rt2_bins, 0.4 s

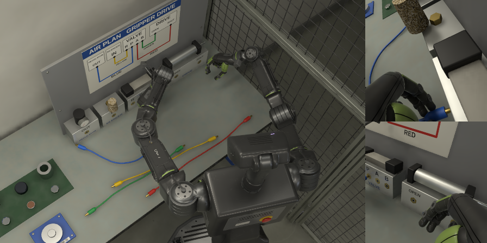R 659 -79 136, -21 41 -89, 79 60 9, 30, tips 15 25 124, 24 70 125, 6 70 125, -10 40 66, -21 39 59. L 611 233 61, 24 -9 -97, 54 -81 21, 10, tips 15 -34 125, 24 -59 126, 6 -59 126, -10 -41 61, -21 -40 55. Base. Camera -437 437 1856, 45 -17 -88, -23 -97 6

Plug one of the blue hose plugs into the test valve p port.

0 128 128 128 128 128 128 175 128 128 128 128 128 128 128 128 128 128 128 128 128 128 128 130 129 128 128 128 128 254 128 128 128 128 128 128 128 128 128 128 128 128 128 128 128 128 128 128
